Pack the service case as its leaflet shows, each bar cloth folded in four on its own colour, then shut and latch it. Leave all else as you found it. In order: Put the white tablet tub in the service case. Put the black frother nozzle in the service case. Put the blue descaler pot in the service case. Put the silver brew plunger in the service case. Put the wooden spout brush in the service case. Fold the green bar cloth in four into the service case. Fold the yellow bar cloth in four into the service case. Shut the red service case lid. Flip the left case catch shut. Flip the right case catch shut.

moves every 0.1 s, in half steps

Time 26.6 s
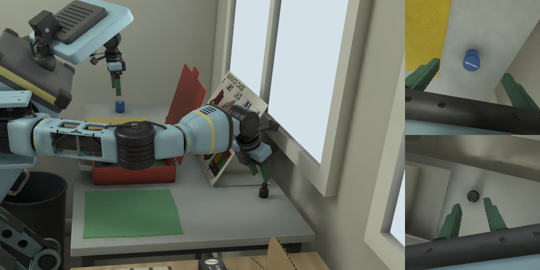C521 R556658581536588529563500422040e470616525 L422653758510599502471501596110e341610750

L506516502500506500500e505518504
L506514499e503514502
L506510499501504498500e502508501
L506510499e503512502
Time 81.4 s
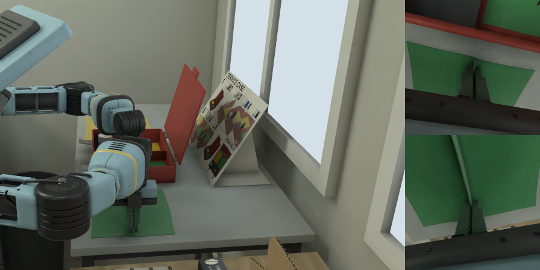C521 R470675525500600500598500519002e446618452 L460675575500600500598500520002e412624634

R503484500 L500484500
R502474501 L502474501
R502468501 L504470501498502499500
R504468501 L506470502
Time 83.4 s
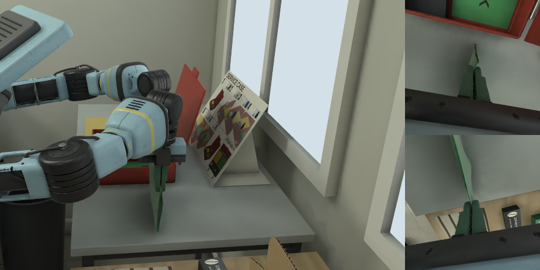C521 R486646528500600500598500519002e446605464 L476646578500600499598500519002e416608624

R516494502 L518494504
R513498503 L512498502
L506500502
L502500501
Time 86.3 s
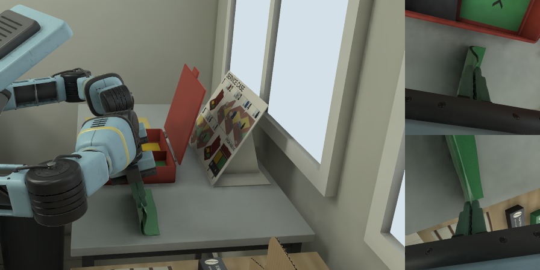C521 R475657526526596505595473518002e445609449 L465657576527596505594473519002e410614637

R480516497502500488500 L481516495502500488500
R480514497503500490500 L480516497502500488500
R481516498503500490500 L480516497503500490500
R480518497502500488500 L481516495503500490500
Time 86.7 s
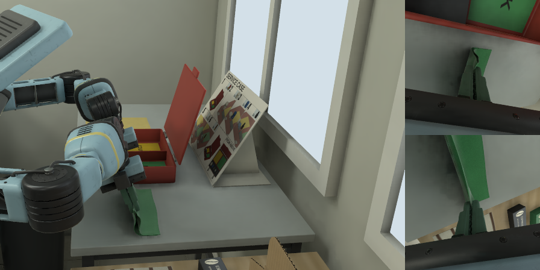C521 R470661526535594507592465518002e444610445 L460660575535593506592465518002e408616640

R478518495502500488500 L482518496502500488500
R478516495503500490500 L481518498502500488500e494500508
R481516495503500490500 L480516497503500490500e494500511
R481516495502500488500 L480516497503500490500
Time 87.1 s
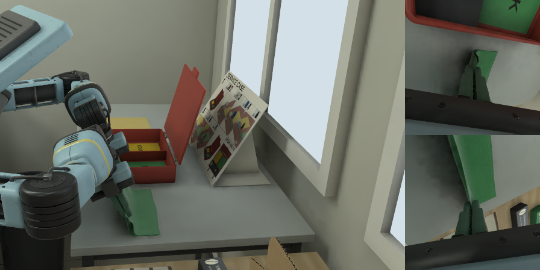C521 R466664525542590509589457517002e443612443 L456664574543590508588457517002e407617641

R481518495500500490500 L480516497503500490500
R481516495500500490500e499502494 L480516497503500490500
R481518495503500490500e498502496 L480516497500500490500
R480516497503500490500 L480516497500500490500
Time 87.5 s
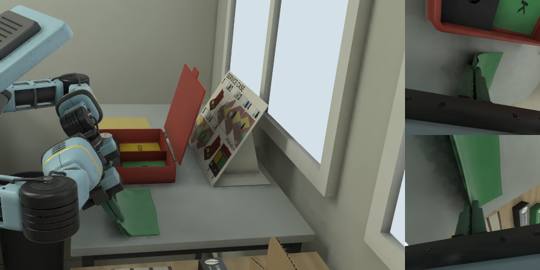C521 R462668524549586510585450516002e443613442 L452667573550586509585450517002e406619643

R480516497502500491500 L478518495503500490500
R480516497500500490500 L478518495505500491500
R480516497502500491500 L479514494502500491500
R480512497502500494500 L481514495
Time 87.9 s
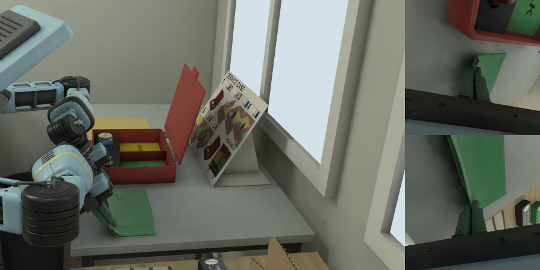C521 R457671523555583511581444516002e443616442 L447671572555583510581444516002e406622642

R482508496 L482512496500500497500
R487508497500500497500 L487508497501500498500
R491506498 L491506498501500498500
hold
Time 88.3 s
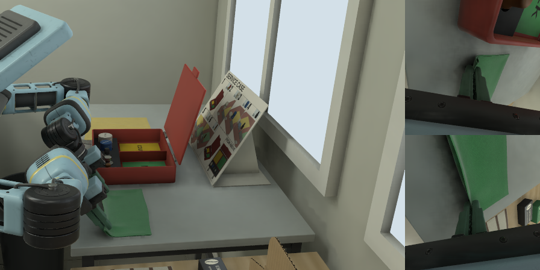C521 R454673523556582511580443516002e444617443 L445673572556582511580443516002e407623642

L498500499
R500500500
L500500500
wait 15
R500498500500500500514 L500498500500500500515
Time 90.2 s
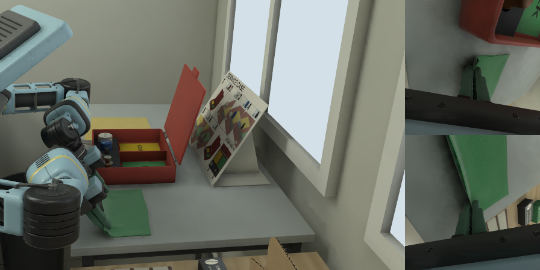C521 R454673523556582511581443516002e444617443 L444673571556582511580443516002e407623642

L500496500500500500514
R501498498
R501498498 L500498500
hold
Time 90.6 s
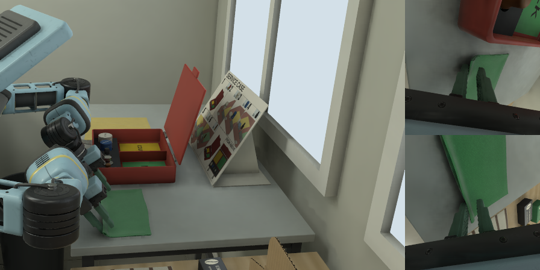C521 R455672522556582511581443516016e443617443 L444672571556582511581443516016e407623642

R498498499 L500498500
R496496499 L498496499
R494494501500500500504 L496492499500500500504
R493490499 L491488498
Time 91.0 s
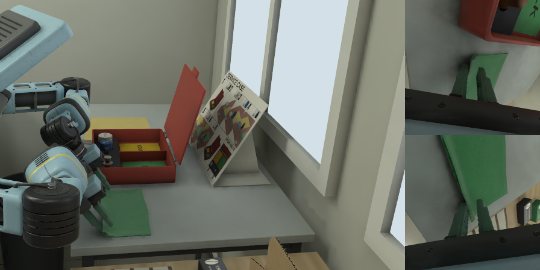C521 R454671522556582511581443516019e443616443 L444671571556582511580443516017e407622642

R490484497500500500505 L488486498500500500506
R487480497 L487482497
R486478499500500500503 L487480497500500500504
R488478498 L490478497
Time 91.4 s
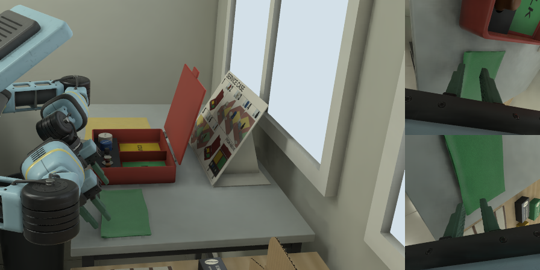C521 R451667522556582511581443515027e443614443 L441667571556582510580443516027e407621642

R490478500500500500503 L490478497500500500503
R491478498 L490476497
R491480498 L490478500
R496486499
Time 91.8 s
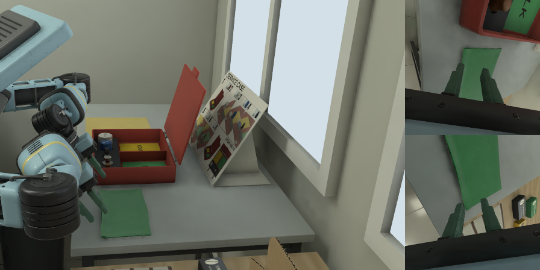C521 R449663522556582511581443515030e443612443 L439662570556582510580443516030e407618641

L498496499
hold
hold
R506498499500506503500 L500498500499496502500
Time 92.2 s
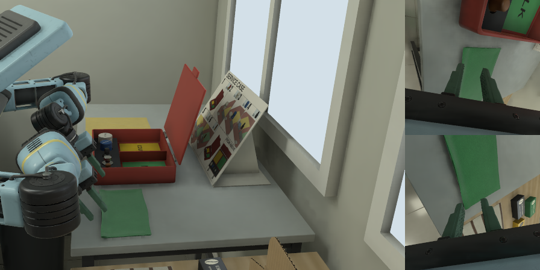C521 R449662522556582511581443515030e443611443 L439662570556582510580443516030e407618641

R512494502501510506505 L501494498496490502504
R519492505502516507500 L502492497493484502500
R522490507504520508500e503490512 L501490496490480503500e506490492
R527490508503524510500 L502488494490478503500e507474488
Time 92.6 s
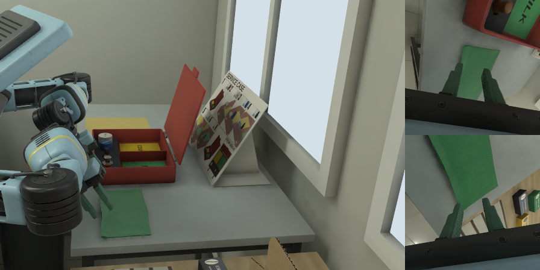C521 R453660522553585506585447505035e444610445 L439660570554584512579445528034e408617639

R528488507504526511500 L502488494489476504500e507472485
R528490507504528511500 L503490492489474504500e508478483
R528492510504528511500 L502492491489474504504e507480488
R528492512504528511500 L503494490489474504500e508486486
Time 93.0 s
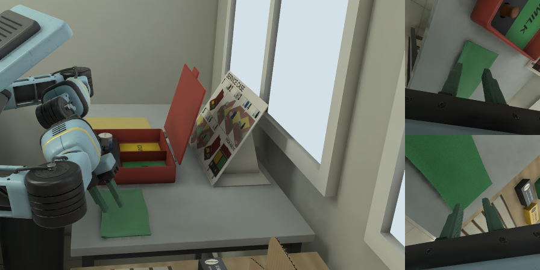C521 R459658524546589498588454486035e445609449 L440658568549586515573450546038e410611636

R527492511504528511505 L503496490488474506500e507484485
R524494511504528511500 L503494490488472503500e507488485
R523498513504526511500 L503494490488472503500e507492485
R521500512506526512500 L504498488488474506500e506488489
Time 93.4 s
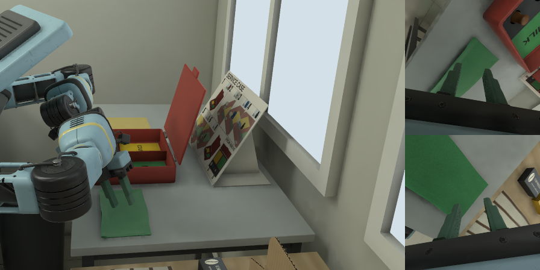C521 R464657527537593493586463466040e446609454 L440657566543589517563458565038e411609633

R521498512506528512500 L507498488489476504500
R518498512503528512500e504502511 L504498488489474504500e506484487
R516498515503528512500 L503498487489474504505
R513498516504528511500 L506498487488474503500
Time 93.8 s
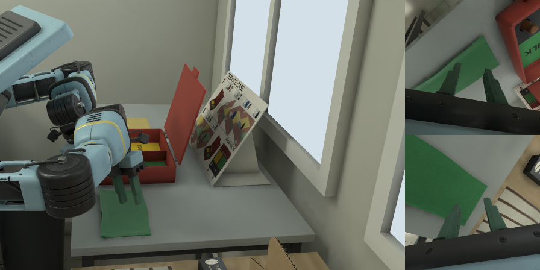C521 R468657529526596489580472447040e447610459 L441657563536592517550466579043e413606630

R512500514504526511500 L506500487488474503500
R510500516504526511500 L505502484489474504500
R508500519504528511504e502496530 L505502481489474504500
R506502525504528511500e501494534 L506502479486474504500
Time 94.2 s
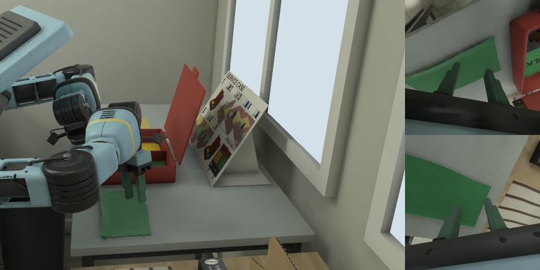C521 R470657533515598488570481431043e447610465 L442657559530594515534474590043e414608627

R505504532504528511500e500500536 L507502478486474504503
R505506535504528511500 L510506475489474504500
R507512536504528511500 L510510472489474504500
R504514537504526511500 L510512472489474504496
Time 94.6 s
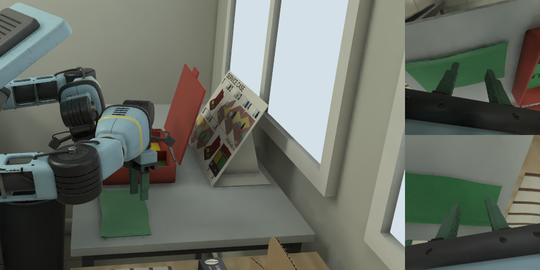C521 R472658540504599489554488417044e447611473 L444658554524596512516484597046e416610623

R501512537504526511500 L510510475489474504497
R501512537504528511500 L510512475488474503500
R502514532504528511500 L510514477488474503500
R503516525504528511500 L509516482488474503500
